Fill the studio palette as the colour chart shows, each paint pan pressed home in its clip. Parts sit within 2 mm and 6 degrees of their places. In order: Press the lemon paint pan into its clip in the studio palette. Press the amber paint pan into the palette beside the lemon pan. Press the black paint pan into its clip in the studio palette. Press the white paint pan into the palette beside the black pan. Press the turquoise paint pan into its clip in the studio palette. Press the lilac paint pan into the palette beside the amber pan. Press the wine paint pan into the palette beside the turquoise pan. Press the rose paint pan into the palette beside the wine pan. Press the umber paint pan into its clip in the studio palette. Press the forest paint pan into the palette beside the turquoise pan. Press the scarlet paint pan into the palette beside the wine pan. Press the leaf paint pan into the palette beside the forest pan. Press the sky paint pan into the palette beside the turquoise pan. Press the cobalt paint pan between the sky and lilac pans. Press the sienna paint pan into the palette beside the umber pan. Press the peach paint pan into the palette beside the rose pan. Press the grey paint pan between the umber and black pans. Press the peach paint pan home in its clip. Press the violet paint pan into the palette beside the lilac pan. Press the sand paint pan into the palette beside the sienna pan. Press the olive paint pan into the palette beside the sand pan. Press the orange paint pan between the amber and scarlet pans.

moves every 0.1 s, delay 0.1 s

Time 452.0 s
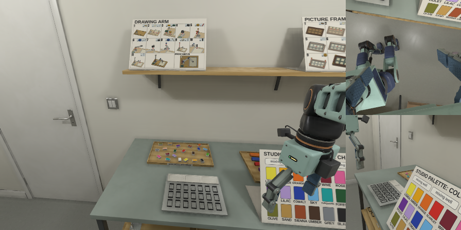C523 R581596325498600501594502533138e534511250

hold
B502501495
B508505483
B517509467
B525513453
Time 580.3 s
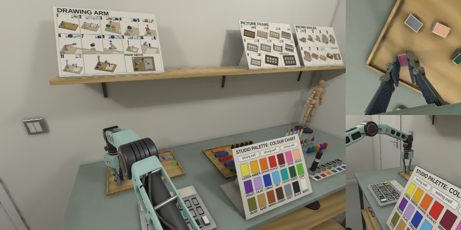C523 R431661407499600499540501592018e478567335

R514479496500504500500
R526476492500507500500
R538478487500511500500e518457483
R545484483500513500500
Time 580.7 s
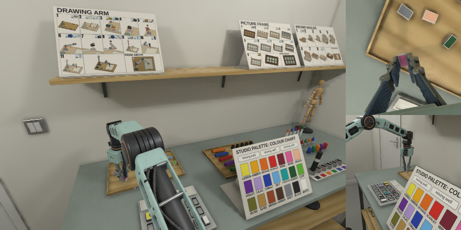C523 R439652405498600500547501588018e482557332

R547489482499513500500
R547492483499513499500
R546495483499513499500
R547496483499513499500
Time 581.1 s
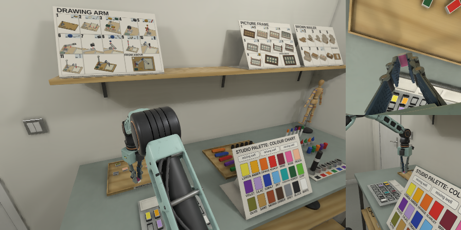C523 R460647397498600500563501577018e491539323

R548496482499513500500
R548497482499513500500
R549497482500513499500
R549498482499513499500
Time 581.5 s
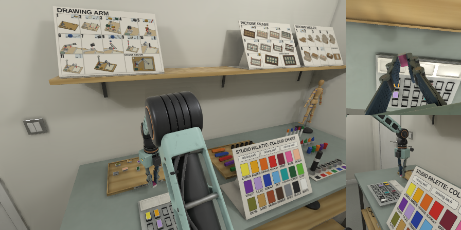C523 R481646389498600500578501563018e501529316

R550500483499514499500
R549502485499513499500
R548504485500513499500
R545507485500512500500
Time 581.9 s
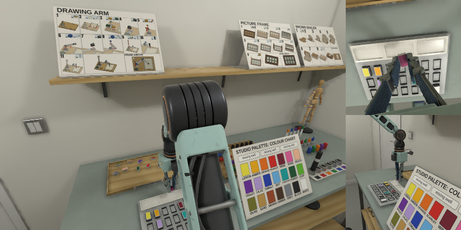C523 R503646382498600500589501546018e509523310

R541515486499510500500
R532520489499507499500
R519520493500504499500
R507515497
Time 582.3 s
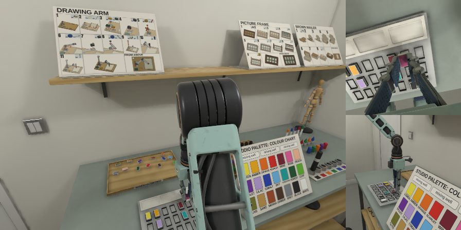C523 R519653376499600500594501533018e514522309

R501510499
R500506499
R500503500
hold
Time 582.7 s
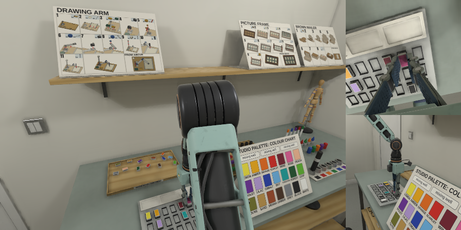C523 R520657375499600500594501533018e515523311

hold
R499500500
hold
hold
R500501500
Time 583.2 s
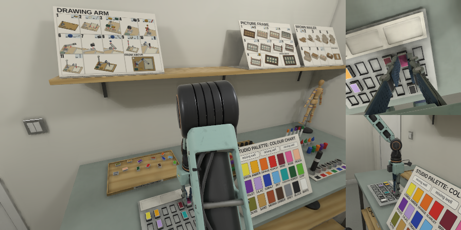C523 R520657375499600501594501533018e515523312

R501502500
R501503499
R500502499
R499502500
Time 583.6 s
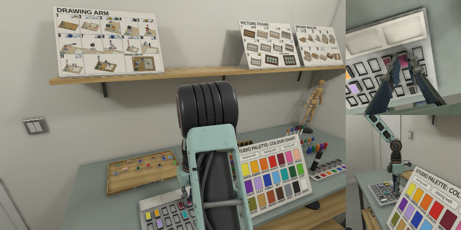C523 R520658375499600500594501533018e515523312

R499502500
R500502500
R500502499
R500503499
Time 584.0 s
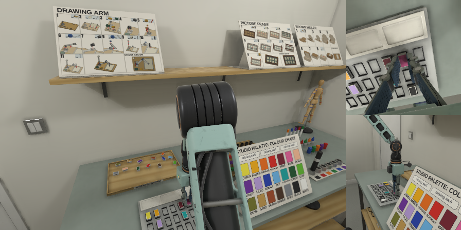C523 R520659375499600500594501533018e514524313

R500503500
R501503500
R501504500
R500504499
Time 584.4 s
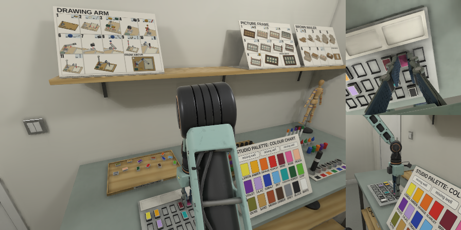C523 R520660375499600500594501533018e514524313

R500505499
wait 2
R501504499
R501502499
R501501499
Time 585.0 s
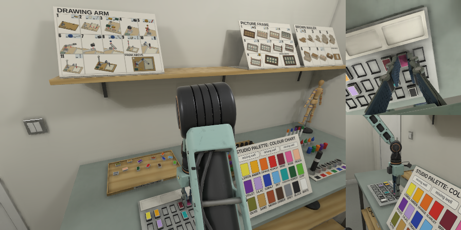C523 R520660375499600501594501533018e514524313

R501500499
R501499499
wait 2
R501499499500500500514
R501499499500500500506
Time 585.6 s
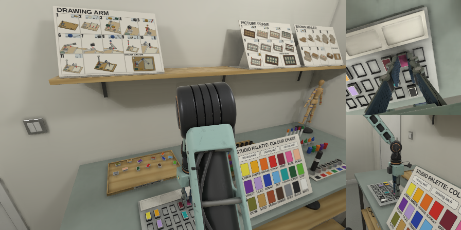C523 R520660375499600500594501533018e514524313

R500499500
hold
hold
hold
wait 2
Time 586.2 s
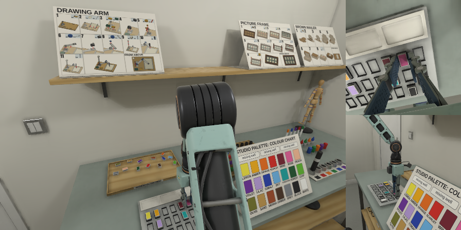C523 R520660375499600500594501533024e514524313

R500495500
R498488502
R493481510
R488477519501500501505
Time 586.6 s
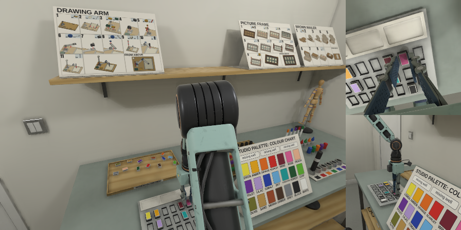C523 R519656376499600500594501533024e514523312

R483480529501501501500
R479484536501501500500
R476491539501501500500
R476495539
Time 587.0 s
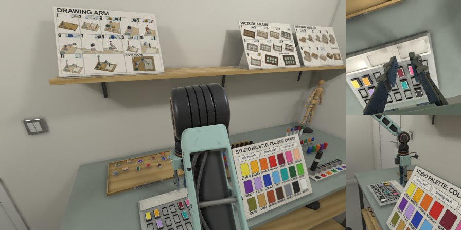C523 R512648389499600502595501532029e512525314

R475496540502500501500
R474497541e485522522
R475498541502501501500
R476500542
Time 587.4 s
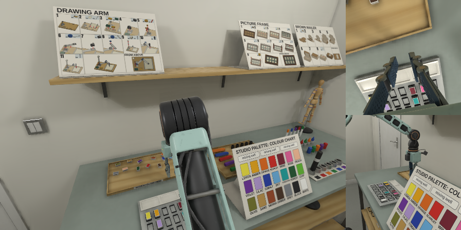C523 R500646407498600503595501532029e506534324

R477502541502501501500
R476504541503501501500
R476507540
R476510539
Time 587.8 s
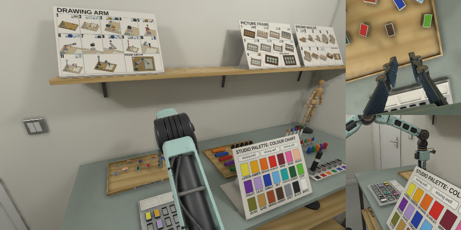C523 R490647425497600505595501530029e502548336

R480518534502501501500
R485523526
R492520515
R498515506
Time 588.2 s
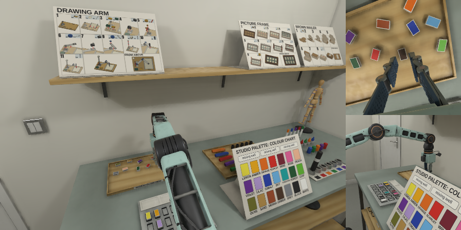C523 R482655438497600506596501529029e500571346

R501510502
R500508500
R500507500501500500500
R500505500
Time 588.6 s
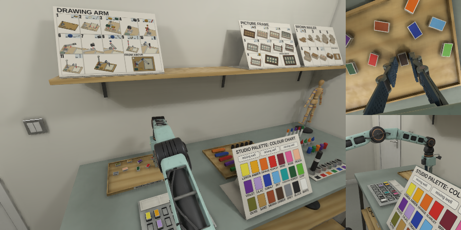C523 R482660439496600507596501529029e499574348

hold
hold
hold
R500500501500500500495
hold
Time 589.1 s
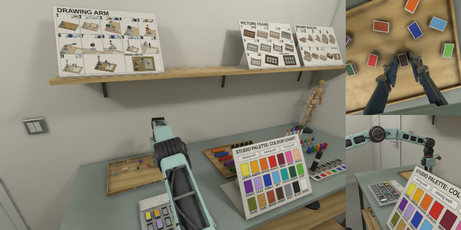C523 R482661439497600508596501529029e499574347

hold
hold
R500500500500500500488
hold
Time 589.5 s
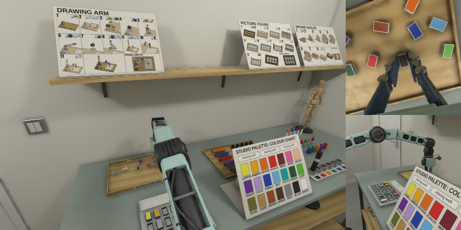C523 R482661439497600507596501529024e499574348

hold
hold
hold
R500500500500500500490
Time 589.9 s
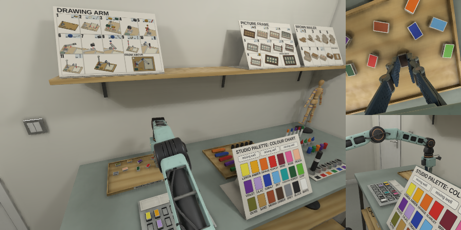C523 R482661439497600507596501529018e499574348

hold
hold
R500495500
R501488498
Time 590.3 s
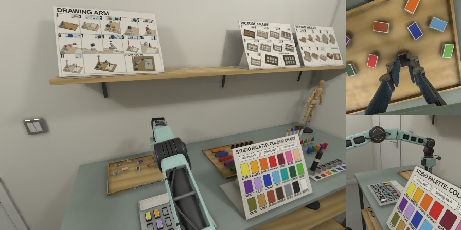C523 R482661439497600507596501529018e499574348

R504480489
R507477477
R510478466500499500500
R513484458
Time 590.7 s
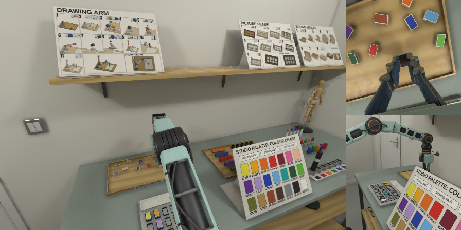C523 R484652432496600508596501530018e499562343

R514490456
R514494456
R514495455498499499500
R515496454
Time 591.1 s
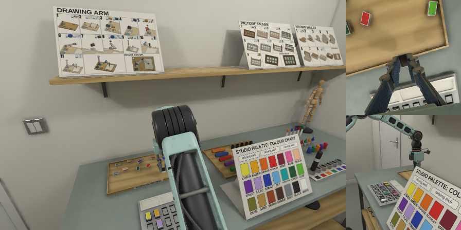C523 R490648413496600509595501530018e502540329

R515496453
R514496453499500500500
R514496453
R514498454499499500500
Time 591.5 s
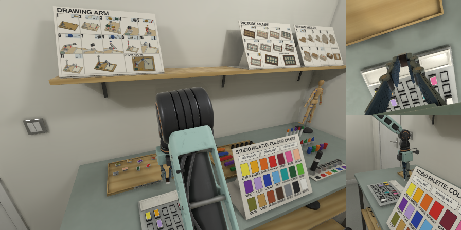C523 R497646393496600509595501531018e506527315

R513500455
R513501456
R514501455
R515503454499499499500
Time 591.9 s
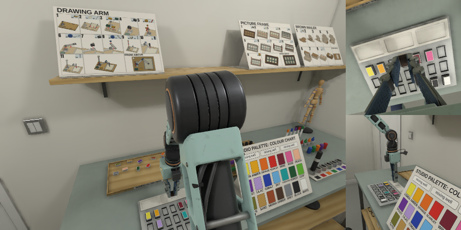C523 R503646373496600508595501532018e511518301

R514505455
R513509457
R511516462
R509520470
